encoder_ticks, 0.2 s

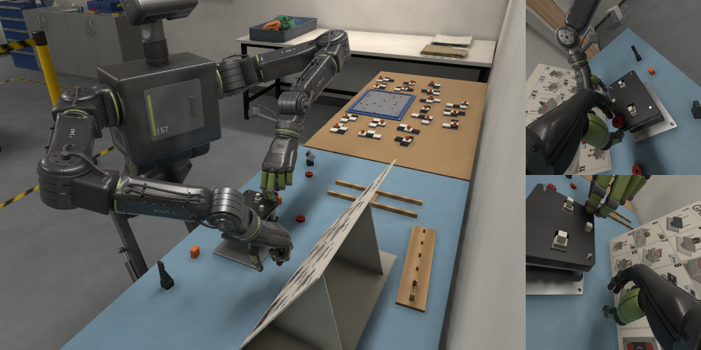R joints 87 25 -100 79 114 -48 -42, 518 -13 58, 0 0 -100, 11 99 0, 31, tips 15 24 125, 24 70 125, 6 69 125, -10 40 66, -21 39 59. L joints 117 52 -121 127 87 -37 16, 390 107 138, 1 1 -100, -50 87 0, 29, tips 15 -25 124, 23 -69 125, 6 -69 126, -10 -40 66, -21 -39 60. Torso joints 375. Base. Camera 1053 -429 673, -69 52 -50, 61 79 -2
3039,2336,907,2944,3342,1503,1575,31,15,24,125,24,70,125,6,69,125,-10,40,66,-21,39,59,3376,2641,672,3496,3040,1624,2226,29,15,-25,124,23,-69,125,6,-69,126,-10,-40,66,-21,-39,60,375,0,0,2048

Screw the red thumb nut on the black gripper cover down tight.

3039,2337,908,2944,3342,1503,1575,31,15,24,125,24,70,125,6,69,125,-10,40,66,-21,39,59,3384,2622,673,3554,2831,1552,2590,29,15,-25,124,23,-69,125,6,-68,126,-10,-40,66,-21,-39,60,375,0,0,2048
